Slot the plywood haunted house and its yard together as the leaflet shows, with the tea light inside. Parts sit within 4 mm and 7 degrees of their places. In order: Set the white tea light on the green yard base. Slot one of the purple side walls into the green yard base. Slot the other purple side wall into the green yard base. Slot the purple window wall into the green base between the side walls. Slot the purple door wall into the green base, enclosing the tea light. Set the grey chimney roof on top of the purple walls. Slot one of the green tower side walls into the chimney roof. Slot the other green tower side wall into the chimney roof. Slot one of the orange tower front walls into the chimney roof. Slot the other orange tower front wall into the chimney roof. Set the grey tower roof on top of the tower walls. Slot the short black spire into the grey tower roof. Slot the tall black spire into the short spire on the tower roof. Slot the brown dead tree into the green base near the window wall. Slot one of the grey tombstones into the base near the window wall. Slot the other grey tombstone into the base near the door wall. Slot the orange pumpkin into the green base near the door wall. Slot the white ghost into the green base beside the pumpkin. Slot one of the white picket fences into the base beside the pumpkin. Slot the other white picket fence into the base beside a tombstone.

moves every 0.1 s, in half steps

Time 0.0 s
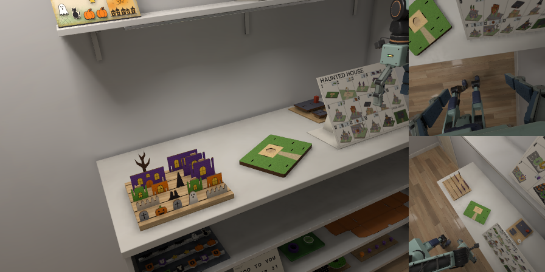C526 R642600490500600499585500552138e646499409

hold
B503498499
B511493496
B522486493
B533479489
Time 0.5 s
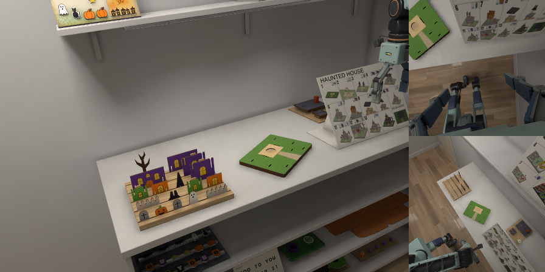C526 R643599498500600500586500551138e646499414

B541473486
B546469484
B549467484
B552466483
B550468483
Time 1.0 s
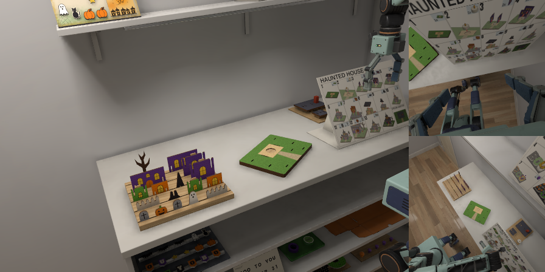C526 R653600530500600499589501545138e650499445

B547470484
B541473486
B533478489
B523484492
B513492496
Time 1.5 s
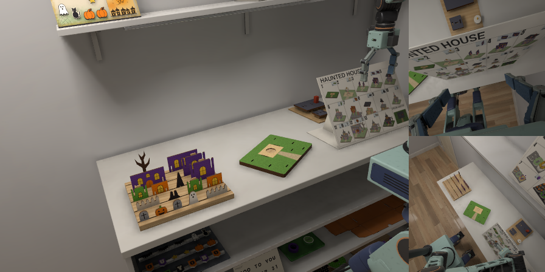C526 R661600552500600499591501542138e654499470

hold
hold
hold
hold
hold
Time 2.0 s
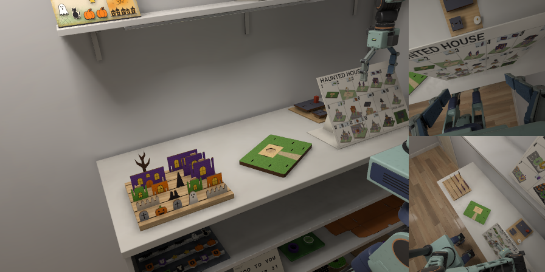C526 R660600552500600499591501542138e654499470

hold
hold
R495488515502502501460
R491474532504506501460
R484458552506510502460
R480446570509512505460
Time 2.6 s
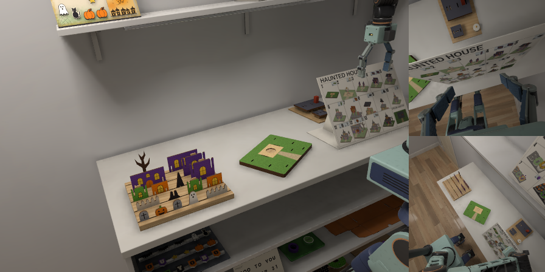C526 R658594559499600502593500537113e654499473

R478444581510514506460
R477446588510516506460
R476468593510518506469
R476494596512520508500
R480532588512518510500
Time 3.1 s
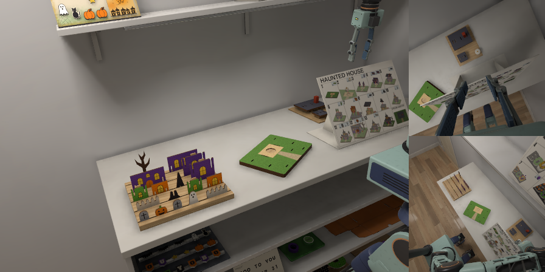C526 R652583584494599512597503522053e655506487

R485562579512518510500
R489580569513518509500
R491588560512516508500
R497588550503518505500
R501584543496522502500
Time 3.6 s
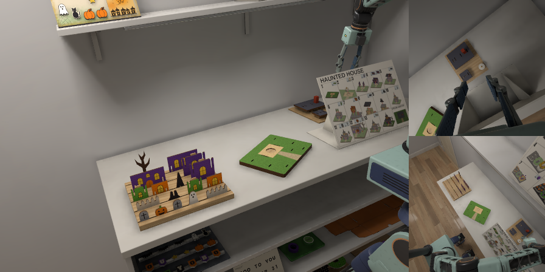C526 R649604602489597520599510506053e655516502

R503584537488526498500
R505580531484528497500
R507584529483530496500
R505590528481530494500
R505586522482530493500
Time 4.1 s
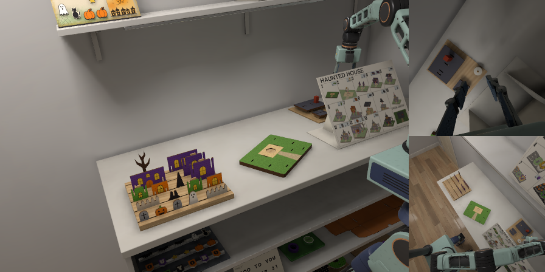C526 R650627611496600507597505478053e651538520

R504576517485528493500
R501560508493516496500
R500546503
R502528501
R502516501500500500500
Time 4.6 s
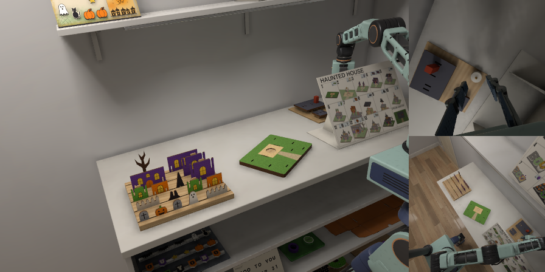C526 R651642613499600500594501466053e649553527

R500508500
R500502500
hold
hold
hold
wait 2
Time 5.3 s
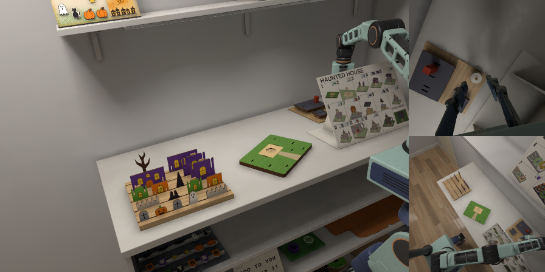C526 R651643613499600499594500465053e649553528

R499512502
R497524500
R497532500
R500536500
R500536500
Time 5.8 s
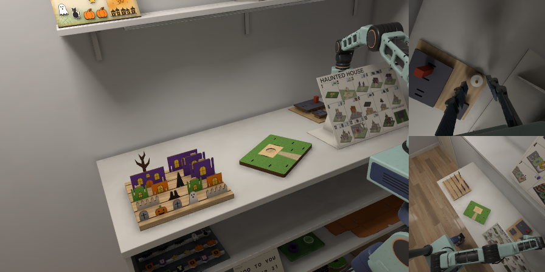C526 R651651613499600499594500465053e649556529

R500530500503500500477
R500518500
R500508500500500500500
hold
hold
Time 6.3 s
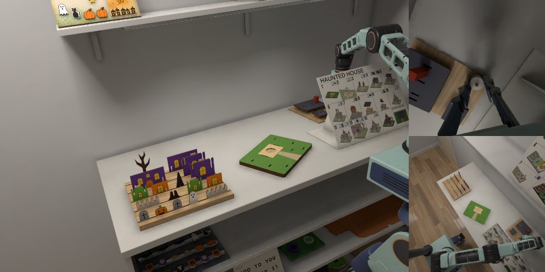C526 R651654613499600500594501465035e649558529

hold
R500502500500500500494
hold
hold
R500504497
hold
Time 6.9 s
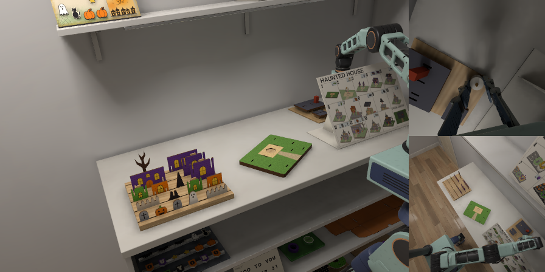C526 R651654613499600500594501465035e649557529

hold
R500504500
hold
hold
R497486497
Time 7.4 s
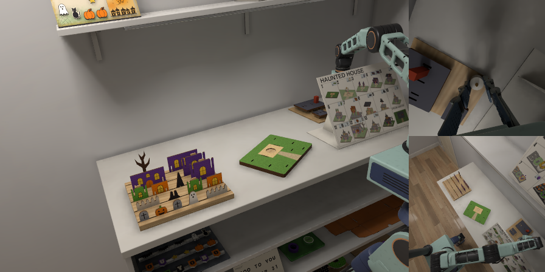C526 R650654613499600500594501465035e649557529

R490468494
R467452483
R443452468500502500500
R424462456
R414472450
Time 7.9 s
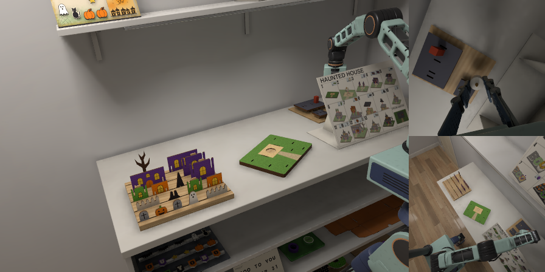C526 R637643605499600501593501465035e643544523

R411482448
R409488446497502500500
R411492448
R409494446
R409496443
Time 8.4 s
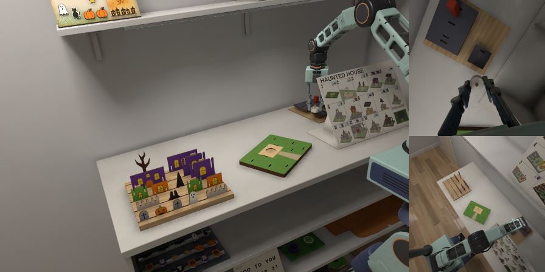C526 R611640591500600500593500464035e631532514

R406498444
R410500445
R413500442499502502500e468482473
R413500442e469484471
R414500440e465488470
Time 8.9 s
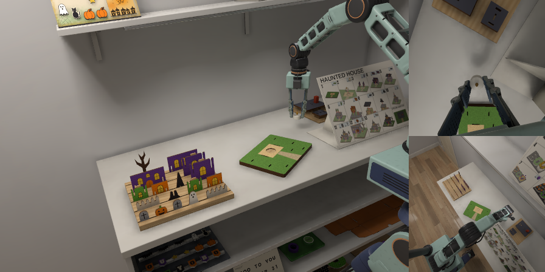C526 R587641575499600500593501463035e620527506

R415500436e463486469
R419500431e465486467
R423500430
R429500426499502502500
R435498419
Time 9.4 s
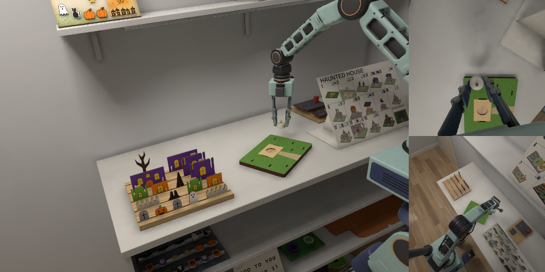C526 R565640555499600500592501462035e610523496

R440498413500502500500
R449500409
R455508404
R463518414
R469528426497502500500
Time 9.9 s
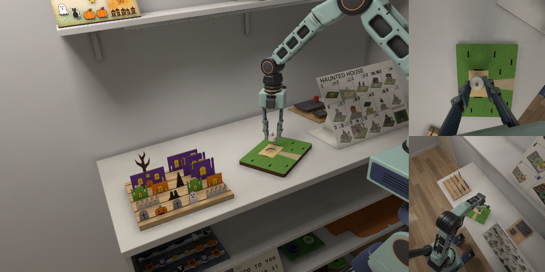C526 R552643531499600500592501461035e604518484

R481534455
R491534482
R498526496
R498518499
hold
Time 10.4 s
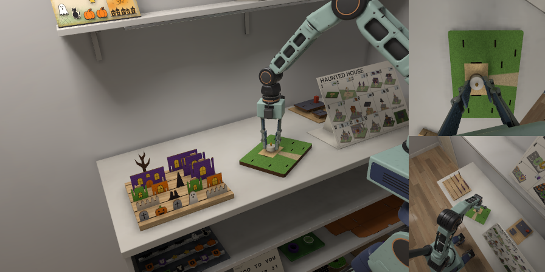C526 R550650526499600499592500460035e600521484

R500502500502500501500
hold
hold
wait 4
R500498500
hold
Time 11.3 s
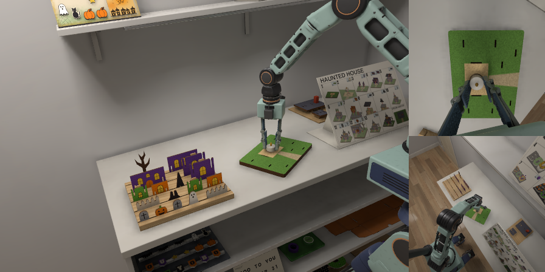C526 R550650526499600500592501460035e600520483

R500498500
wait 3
R500502503
R500504503501500498500
R499508502
R500510500
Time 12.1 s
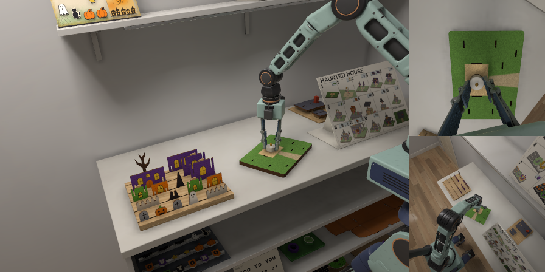C526 R550651527499600500592501460035e599521484

R500512500
R500512500
R500508500
R500500500
hold
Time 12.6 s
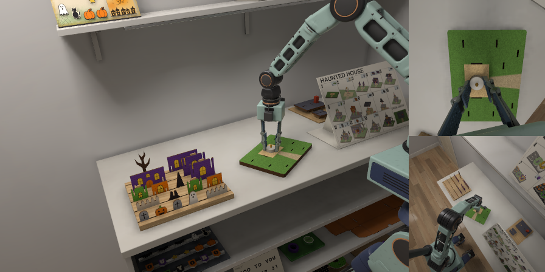C526 R550652527499600500592501460035e599522484

hold
hold
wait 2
R498500499500500500514
R498500499500500500511
hold
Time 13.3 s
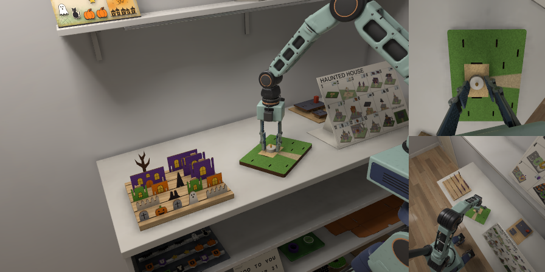C526 R550652527499600500592501460046e599522484

hold
R500498500
R502484501
R502468501
R501460498500504500500
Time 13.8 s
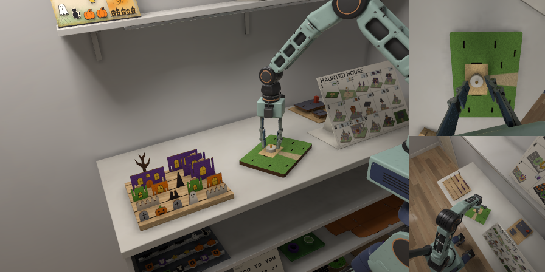C526 R550648527499600500592501460046e600520483

R498458496500512500474
R495460490500522500500
R489460485500530500500
R485458477498532499500
R481456470500534500500
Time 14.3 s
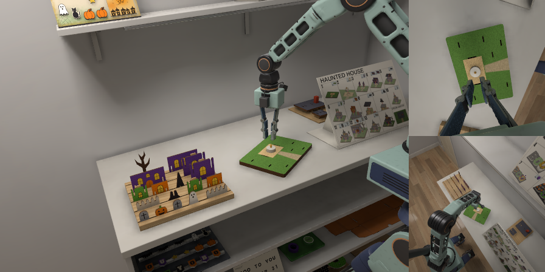C526 R548636523499600500579501439020e602515476

R480458468500534500500
R482460469498534499500
R481460470500534500500
R479462469500532500500
R483470470498532499500
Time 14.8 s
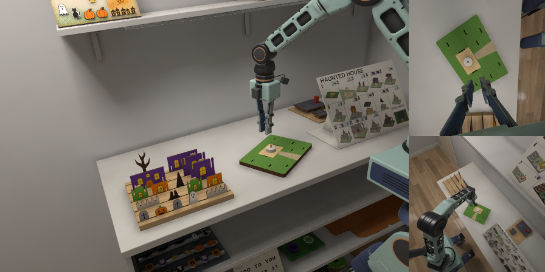C526 R542625514499600501556501417020e603511468

R485484477498532499500
R490498487500526500500
R497508495500520500500
R498508499
hold
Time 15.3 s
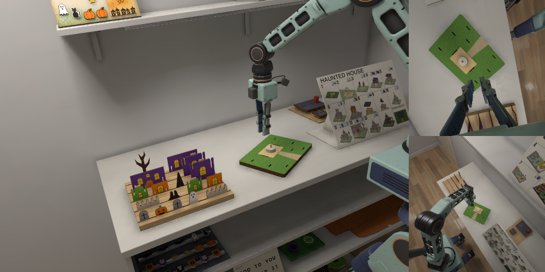C526 R541625512500600500539500408020e602511465

hold
hold
B500501500
B500504500
B500509500
B500514500
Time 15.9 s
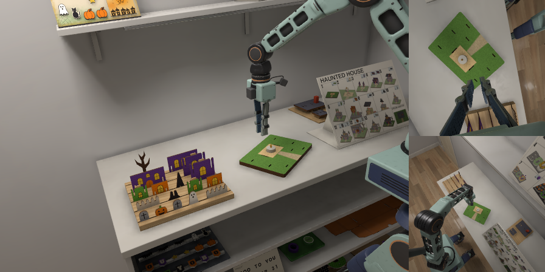C526 R539625511499600500540500408020e600511464

B500518500
B500522500
B500525500
B500528500
B499531500
